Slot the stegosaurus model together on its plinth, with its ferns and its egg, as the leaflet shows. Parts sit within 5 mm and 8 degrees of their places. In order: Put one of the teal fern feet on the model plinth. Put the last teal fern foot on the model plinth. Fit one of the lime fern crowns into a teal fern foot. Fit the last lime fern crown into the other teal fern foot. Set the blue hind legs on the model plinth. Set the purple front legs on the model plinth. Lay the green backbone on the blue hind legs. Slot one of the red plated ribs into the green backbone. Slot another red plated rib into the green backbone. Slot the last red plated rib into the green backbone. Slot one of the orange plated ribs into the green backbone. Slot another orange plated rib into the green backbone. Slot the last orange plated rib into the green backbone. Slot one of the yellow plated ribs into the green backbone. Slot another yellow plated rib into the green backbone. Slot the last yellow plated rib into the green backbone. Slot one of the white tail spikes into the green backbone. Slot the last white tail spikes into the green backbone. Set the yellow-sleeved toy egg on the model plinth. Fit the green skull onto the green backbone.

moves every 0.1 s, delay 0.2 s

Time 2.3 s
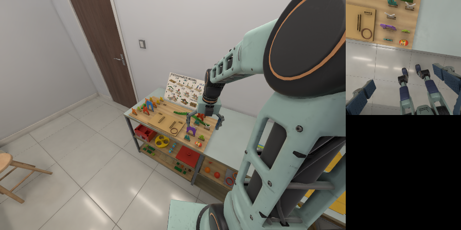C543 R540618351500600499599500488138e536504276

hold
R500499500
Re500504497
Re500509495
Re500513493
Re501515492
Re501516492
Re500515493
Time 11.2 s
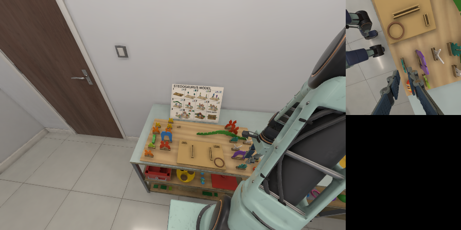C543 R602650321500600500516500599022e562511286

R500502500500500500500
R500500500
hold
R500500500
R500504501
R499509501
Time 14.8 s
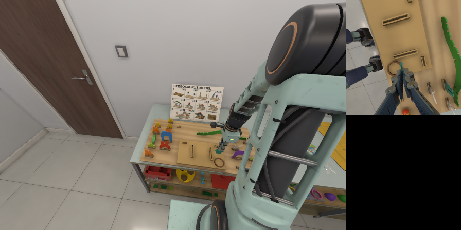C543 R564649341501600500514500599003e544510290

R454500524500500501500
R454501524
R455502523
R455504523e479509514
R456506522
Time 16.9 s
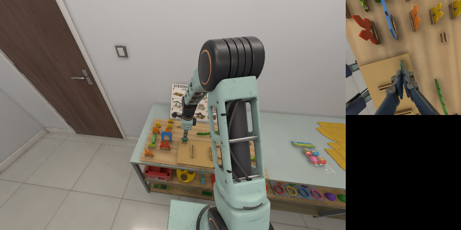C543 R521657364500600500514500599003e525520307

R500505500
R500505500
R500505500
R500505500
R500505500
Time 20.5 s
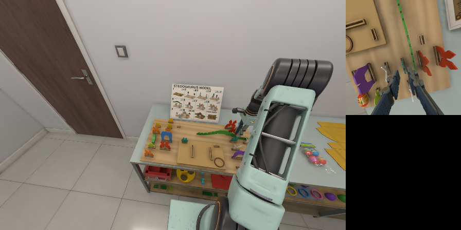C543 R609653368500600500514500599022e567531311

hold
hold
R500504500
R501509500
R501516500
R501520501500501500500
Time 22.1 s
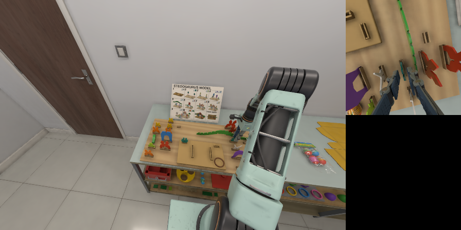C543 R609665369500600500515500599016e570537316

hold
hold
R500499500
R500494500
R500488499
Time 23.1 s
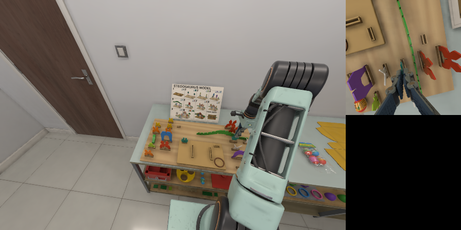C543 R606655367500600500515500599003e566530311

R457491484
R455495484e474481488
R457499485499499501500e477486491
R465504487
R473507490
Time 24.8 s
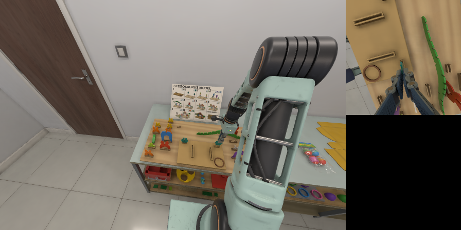C543 R576656357500600500514500599003e551520305

R500505500
R500505500
R500505500
R500505500
R500505500
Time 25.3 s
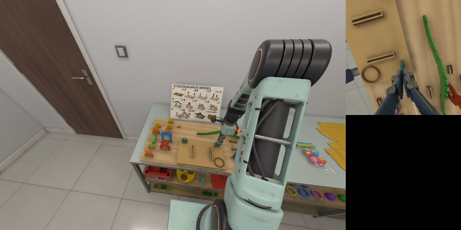C543 R576659357500600500514500599003e552521306

R500505500
R500504500
hold
hold
hold
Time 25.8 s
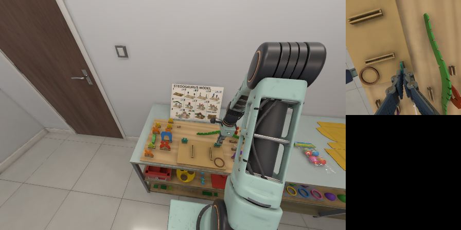C543 R576661356500600500514500599003e552522308

R500500500500500500514
R500500500500500500503
R500496500
R500490500
R499482500
R496476500
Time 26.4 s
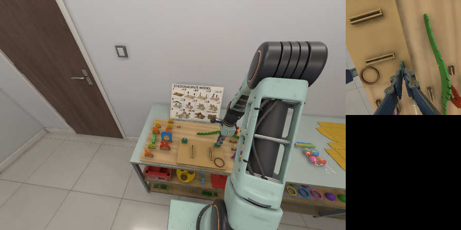C543 R576659356500600500514500599008e552521306

R486475500500500500514
R472479500
R458484500
R450489500
R447492500
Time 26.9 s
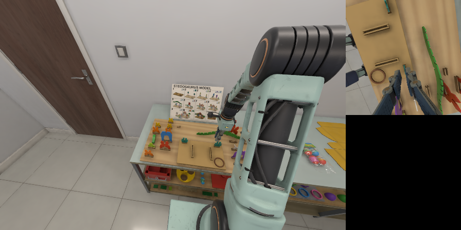C543 R564647357500600500514500599022e545514299

R444494500
R445495500
R445496500e477498496
R445498500500500501500e477500498
R444499501
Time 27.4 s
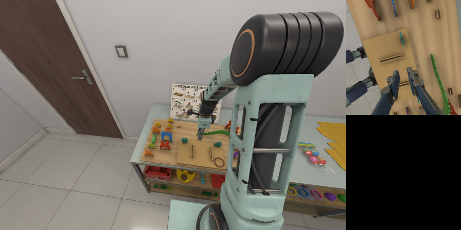C543 R535644357501600500514500599022e532512295

R444500500
R445500500
R445501500
R444503500
R445504500
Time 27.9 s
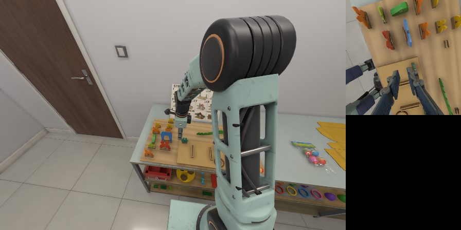C543 R505644357501600500514500599022e521514295

R445504500
R446506500
R447508500
R452510500e474514505
R459511500e476514504
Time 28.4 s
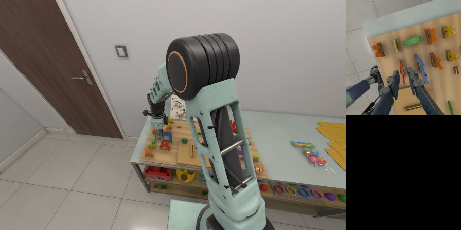C543 R476647357501600500514500599022e508520299

R472511500
R484511500
R493508500
hold
hold
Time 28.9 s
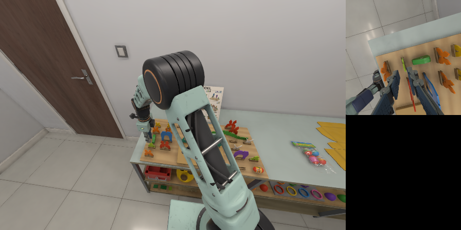C543 R463652357501600500514500599022e499526301

hold
R502506501
R503513502
R504519502
R503521501
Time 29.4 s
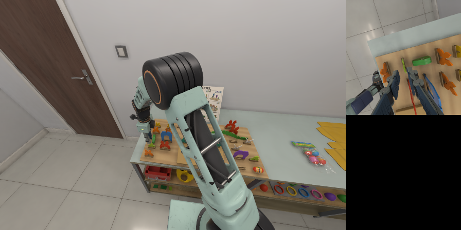C543 R463655358500600500514500599022e499527303

R502517500
R500511500
hold
R500501500
R500500500500500501478
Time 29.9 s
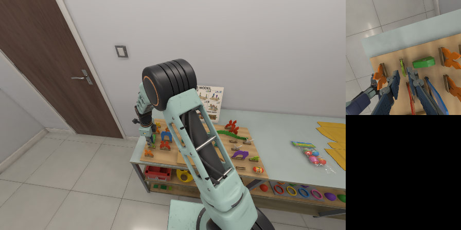C543 R464663358500600500514500599022e497530306

hold
hold
hold
hold
hold
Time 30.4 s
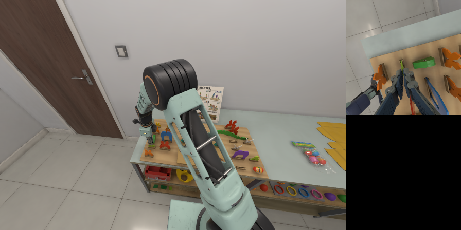C543 R464663358500600500514500599003e498530306

R500499500
R500494500
R501486500
R501474500
R503465500500501499500
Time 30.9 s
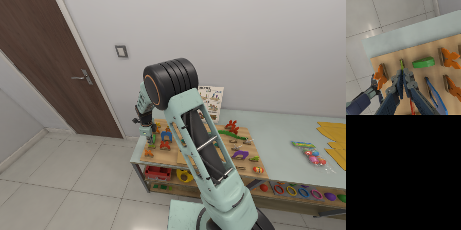C543 R464660358500600500514500599003e499528305

R507461501500506499500
R512464501500511500500
R516470502499515500500
R519476502499517500500
R520482503500518500500
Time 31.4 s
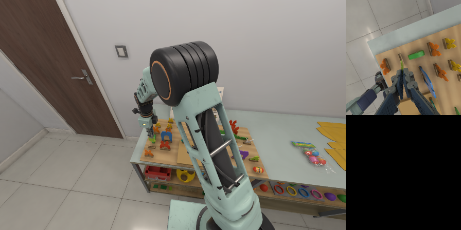C543 R469641358500600500529500596003e505520297

R522486503500518500500
R522488503499518500500
R523490503499517500500
R523493503500517499500
R523494503500518499500
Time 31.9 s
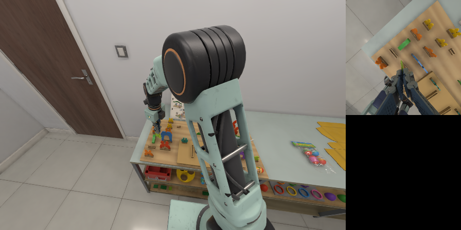C543 R480633360500600500558500581003e510515293

R523495503500517500500e503496496
R524497503500517500500
R524498503500517500500
R524499503500517500500
R524501503499517500500
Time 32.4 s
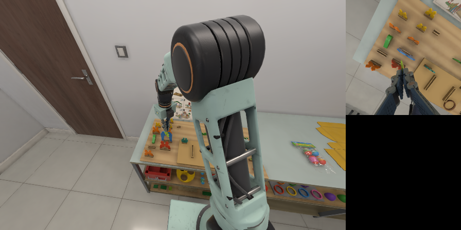C543 R493631361500600500582500558003e513513291

R523502503499518499500
R523503504500518499500
R523503503500517500500
R523504503500517500500
R523506503500518500500
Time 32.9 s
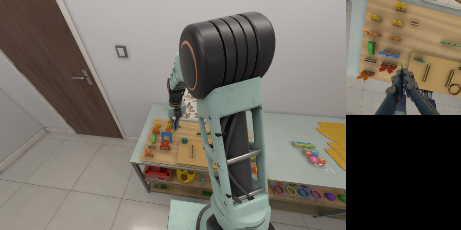C543 R506632363500600499596500528003e515513291

R521507502500518500500
R520508502500517500500
R518510503500517500500
R516511502500516500500
R511511501500510500500
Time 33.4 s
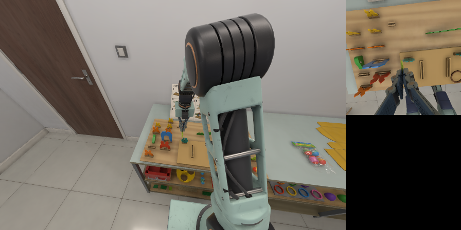C543 R517636364500600499600500495003e516514294

R507510501501504500500
R503506501
hold
hold
hold
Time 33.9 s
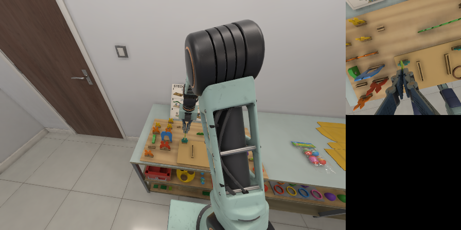C543 R520640365500600500599500486003e517515296

R500501500
R501502500500500499500
R501503500
R500504500
R500505499
R500506499
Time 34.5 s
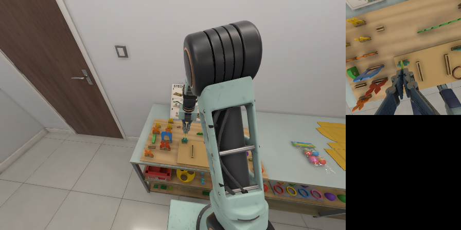C543 R520641365500600500599500486003e516516297

R500506500
R500505500
R500505500
R500505500
R500506500
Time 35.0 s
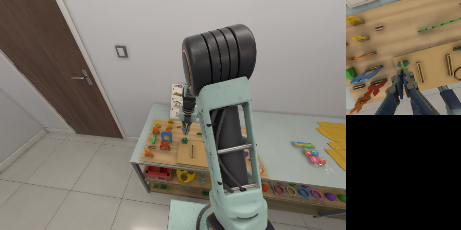C543 R520644364500600500599499486003e516517299

R500506500
R500506500
R500505500
R500505500
R500505500
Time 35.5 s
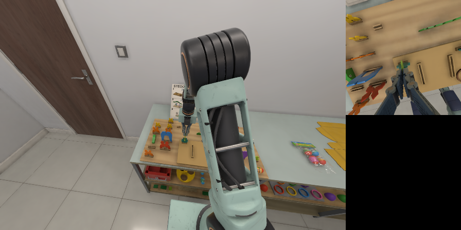C543 R520648364500600500599499486003e515518300

R500506500
R500506500
R500506500
R500505500
R500505500e496503502
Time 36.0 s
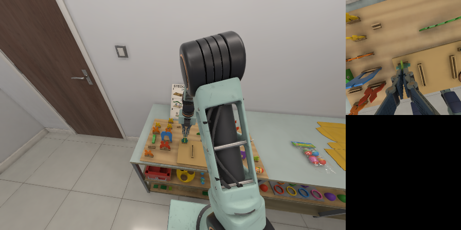C543 R520651364500600500599499486003e515519302

R500505500
R500505500
R500506500
R500506500
R500506500
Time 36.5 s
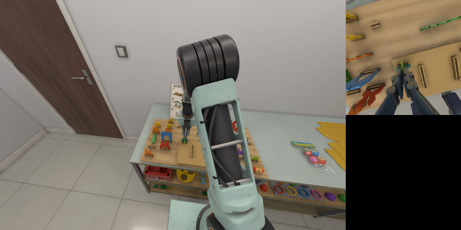C543 R520653364500600500599500486003e514521303

R500505500
R500505500
hold
R500501500
hold
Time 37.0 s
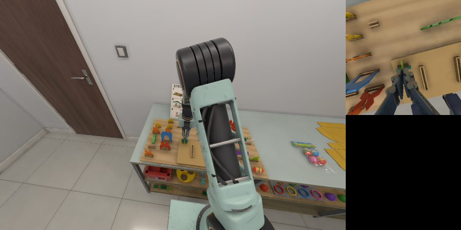C543 R520656364500600500599500486003e513522305

hold
R500501500500500500514
R500500500500500500503
R500497500
R500489500
R503483499500501500500
R508480498500503500500
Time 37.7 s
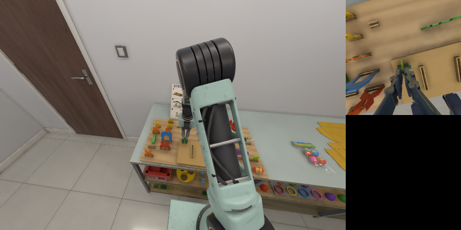C543 R521655364500600500599499486008e514521304

R517483495500507500514
R528486492500513500500
R536490490500518500500
R540493489500519500500
R543495488499519500500
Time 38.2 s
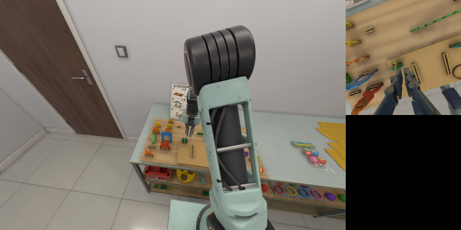C543 R530646362500600500596500472008e519516298

R545496487499519500500
R547496487500519500500
R547497487500518500500
R548499486500518500500e511501504
R548500487500519499500e511502505
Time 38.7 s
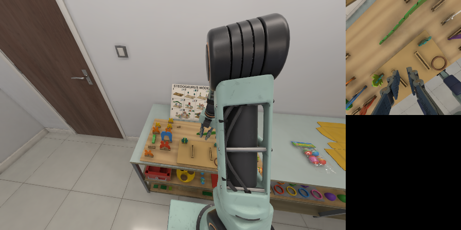C543 R553643355500600500580500440022e527513297

R549500486500519499500e514503507
R550500486500518499500
R549501487500518500500
R548502487500519500500
R549503486499519499500
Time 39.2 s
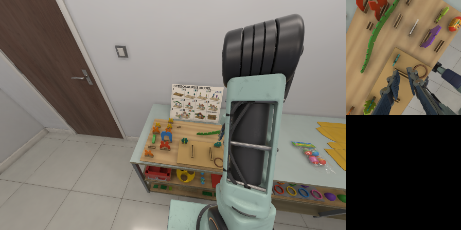C543 R579644348500600500555500416022e535515301

R547503486500518499500
R545504486500518500500
R547504486500519500500
R544506488500518499500
R541507488500518499500
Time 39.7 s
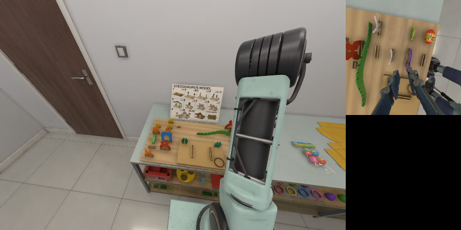C543 R605645340499600500522500402022e547521307

R537509490500518499500e519517513
R534511490500518499500e518518513
R525511493500513499500e516514510
R516510495501506500500e512509506
R507508498e506505503
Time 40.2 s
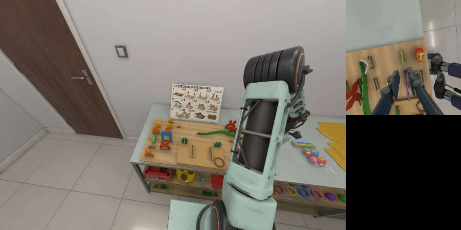C543 R625650334500600499488499401022e558529314

R502504499500500499500e501502501
hold
hold
hold
R499506501
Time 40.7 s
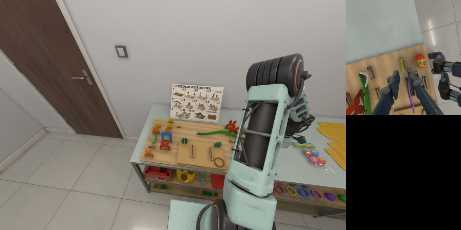C543 R628652333500600500485500401022e559531315

R499514502
R499520501
R500520500
R500516500
R500511500
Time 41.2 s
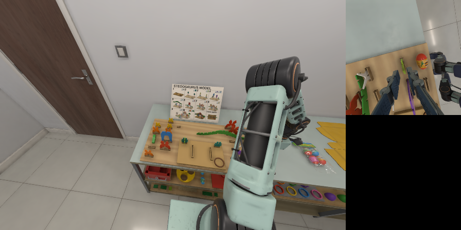C543 R628659334500600500485500401022e562534317

R500505500
hold
hold
R500500500500500500478
hold
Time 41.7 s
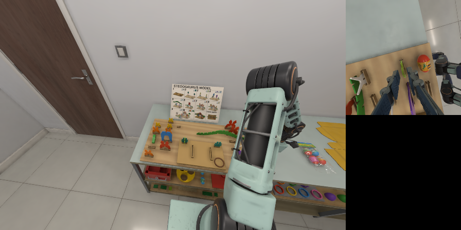C543 R628663334500600500486500401022e563536318

hold
hold
hold
hold
R500499500
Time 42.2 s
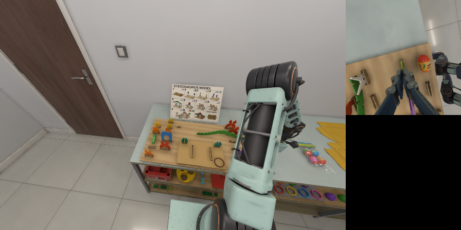C543 R628663334500600500486500401003e563536318

R500493500
R500486500
R499474500
R498464501500499500500
R494463503500495501500
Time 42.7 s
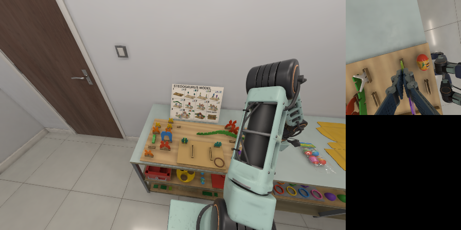C543 R628657334500600500486500401003e560532316

R490466504500490501500
R486472506499486500500
R484478507499484500500
R481483509499482500500
R480486509500482501500
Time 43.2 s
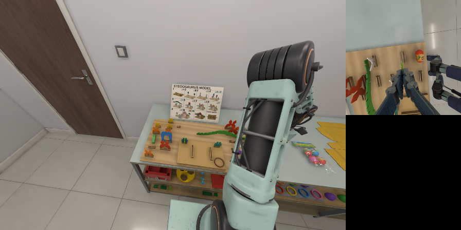C543 R622640336500600500505500400003e553522308

R479489509500482501500
R479491509500482500500e488492492
R478493509500482500500
R478494510500483500500
R478496509499483501500
